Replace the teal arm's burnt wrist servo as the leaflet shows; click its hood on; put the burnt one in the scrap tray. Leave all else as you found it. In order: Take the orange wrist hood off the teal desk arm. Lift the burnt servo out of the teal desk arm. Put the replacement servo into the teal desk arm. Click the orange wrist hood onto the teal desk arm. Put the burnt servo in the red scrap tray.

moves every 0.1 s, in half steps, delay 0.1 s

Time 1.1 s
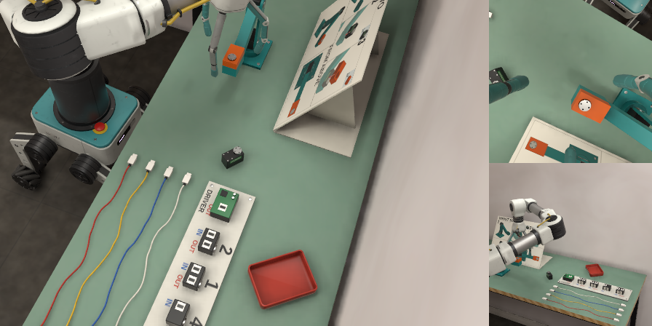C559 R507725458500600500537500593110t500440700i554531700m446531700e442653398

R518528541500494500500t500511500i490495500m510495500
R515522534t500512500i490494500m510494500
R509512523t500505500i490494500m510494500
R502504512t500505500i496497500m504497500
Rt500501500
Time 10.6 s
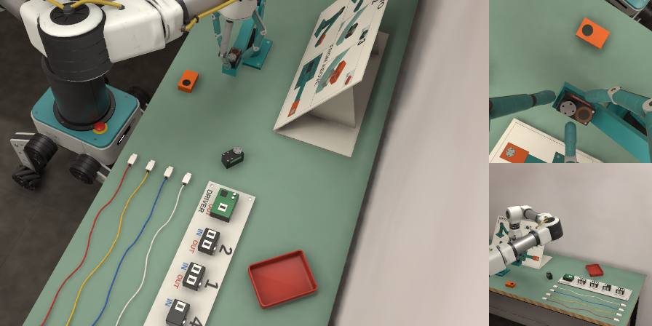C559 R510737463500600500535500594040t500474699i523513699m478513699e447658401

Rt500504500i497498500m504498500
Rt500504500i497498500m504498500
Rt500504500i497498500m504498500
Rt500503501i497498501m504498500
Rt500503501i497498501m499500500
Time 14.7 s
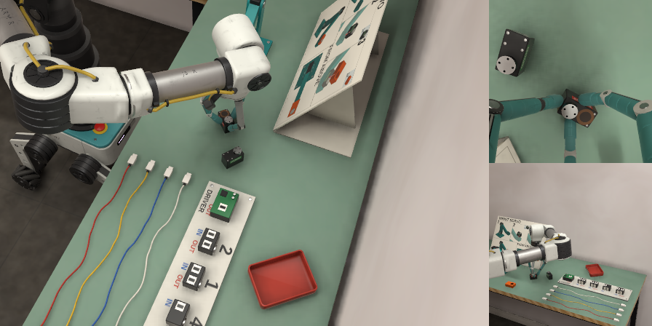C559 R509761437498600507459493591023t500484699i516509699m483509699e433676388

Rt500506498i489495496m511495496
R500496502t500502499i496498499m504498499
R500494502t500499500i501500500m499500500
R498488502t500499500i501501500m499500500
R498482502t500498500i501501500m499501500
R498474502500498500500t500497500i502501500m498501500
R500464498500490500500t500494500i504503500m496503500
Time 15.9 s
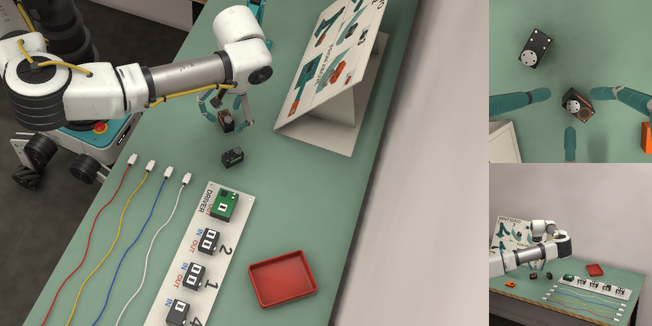C559 R509754432498600506431494572057t500465699i530517700m470517700e432673388

R506496468497424494500
R504496469497422494500
R506496468497422494500
R506498468497422496500e495498497
R506498468497422496500
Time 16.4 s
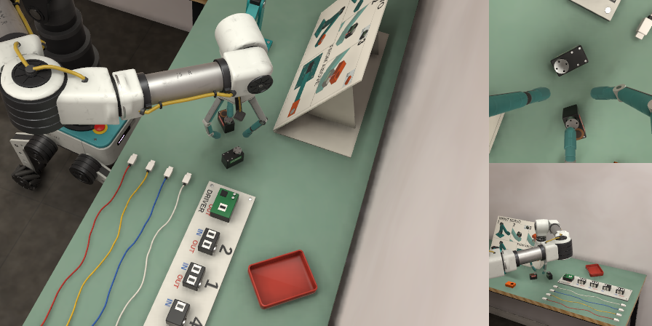C559 R510754426499600504405498532057t500465699i530518700m470517700e430674387

R504498469497422496500
R504496469497422496500
R504498469497424496500
R506498468497424496500
R504498471497424496500
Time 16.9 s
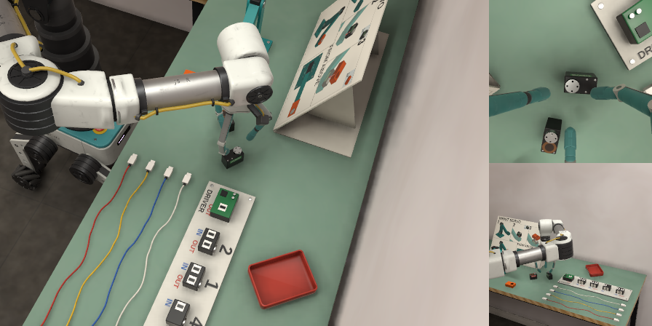C559 R512754419499600502402500480057t500465699i530518700m470517700e429674386

R505500473496432499500
R504504479496446499500
R502504487498464498500
hold
hold
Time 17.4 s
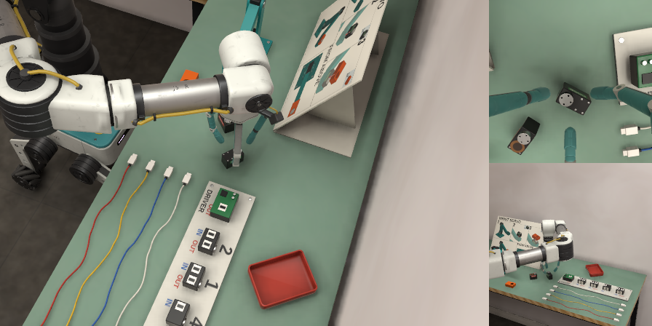C559 R513755415500600500415500448057t500465699i530518700m470517700e428675386

hold
hold
hold
R501506504t500504500i495497500m505498500
R503514507
R503524507t500504500i495497500m505497500
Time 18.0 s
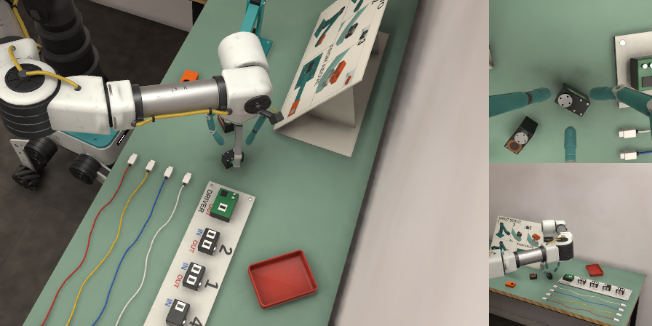C559 R513756415500600500415501447049t500468699i526515700m473516700e428675386

R503530507t500504500i495497500m505497500
R501528504t500504500i495497500m505497500
R499524504t500504500i495497500m505497500
R498514502t500504500i495497500m505497500
Rt500504500i495497500m505497500
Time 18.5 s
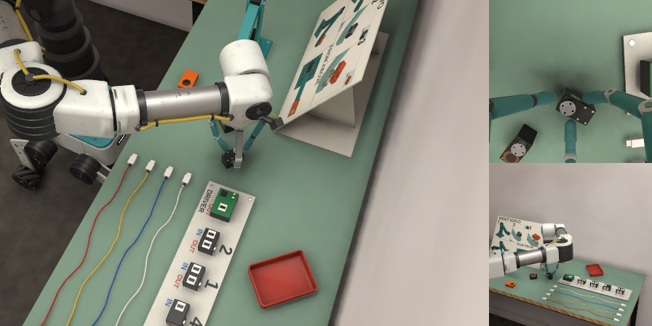C559 R513761415500600500415500447034t500474699i519511700m481511700e429678386

Rt500504500i495497500m505497500
Rt500504501i499500500m501500500
Rt500504500
Rt500505500
Rt500503499i493496498m507496498
Rt500508497i485491495m514491495
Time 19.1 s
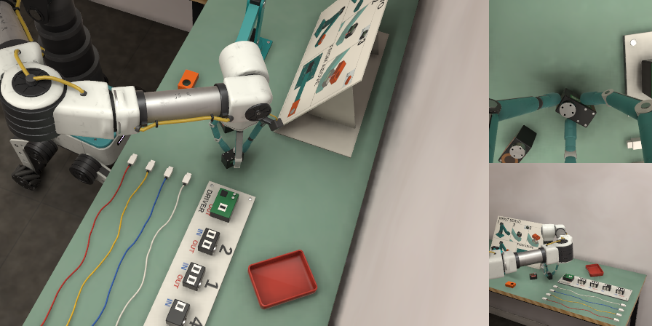C559 R513762415500600500415500447027t500481700i518511700m482511700e429678386

Rt500512495i479487492m521488492
R500496502t500514495i479489492m521489492
R500490502t500513496m521490492
R500484502i479490492
R499476504
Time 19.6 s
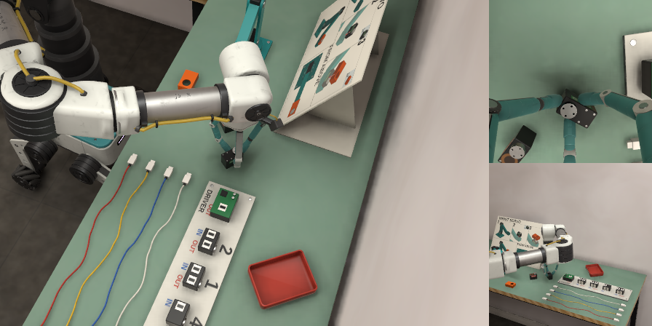C559 R513761415500600500415500447023t500483698i516508700m484508699e429678386

R499468504
R498460502e502482502
R498456502e498478500
R498458502m522491492
R498462502
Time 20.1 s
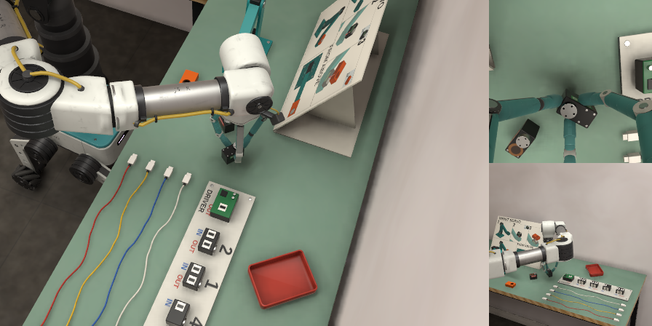C559 R513755415500600500415501447023t500483698i516508700m484508699e429674386

R500472502
Rt500511497i478491492
hold
hold
hold
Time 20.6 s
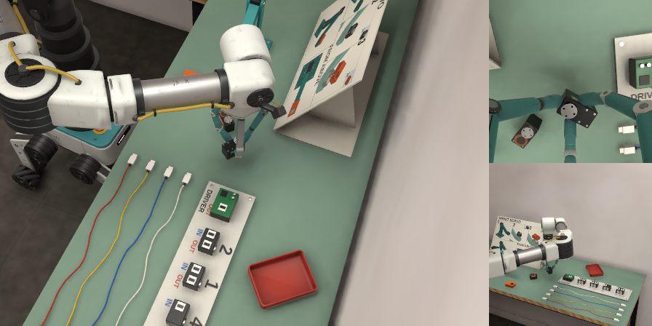C559 R513751415500600500415501447023t500483698i516509700m484509699e429673386

R497472507498506500500
R496448509500514500500
R494428520500532498500
R491426528502552498500
R489438537504566497500i477491491m522491492
R491452538504572497500
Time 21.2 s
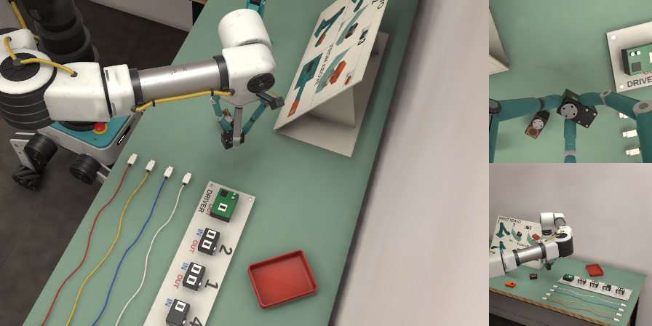C559 R512741418501600501407501464023t500483698i516509700m484509699e428668386

R490466541504574497500
R490476541504576497500i478492492m522492492e494484499
R488480543506576497500
R488482543506578497500
R490484545506578497500
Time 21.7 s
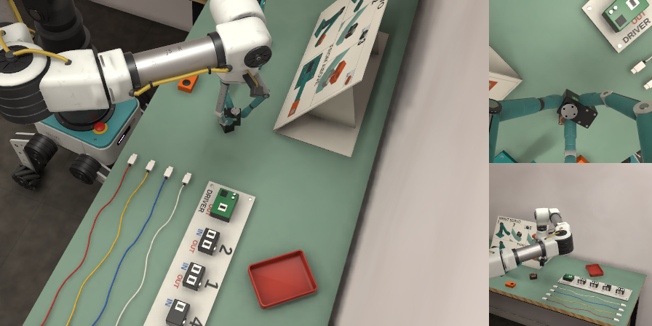C559 R511735426504600502401504514023t500483698i516509700m484509699e427665386

R491482547506578497500
R491482551507576497500
R492484553508576498500
R494484552510576498500
R495484556510576498500
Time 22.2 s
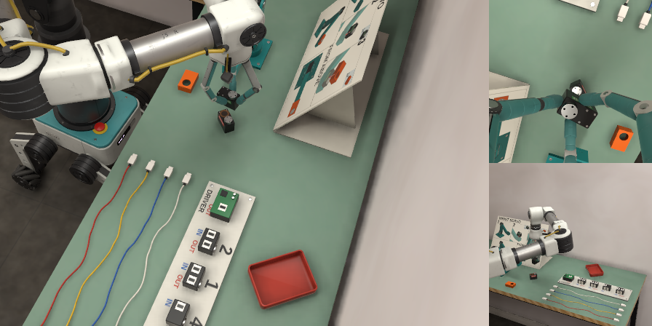C559 R510733435508600503422504563023t500483698i516509700m484509699e428663387

R495484558510576498500t500509497i477492491m523493492e505486505
R493484560510576498500
R496484562510576498500
R498484564510576498500
R498484564512576500500
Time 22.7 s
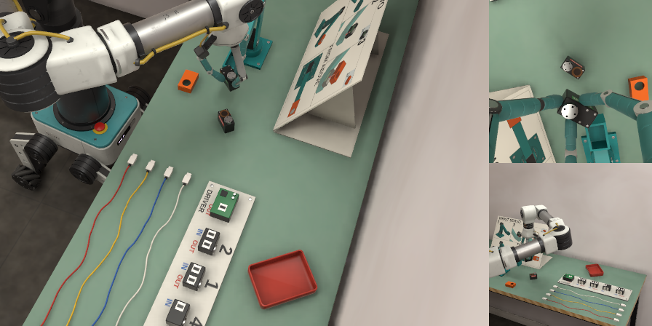C559 R509730446512599505464500593023t500484698i516509700m484510699e431660389

R497484566512576500500
R497484566512576500500
R498486564512574500500
R499494557512566500500e517484515
R499504547510552500500
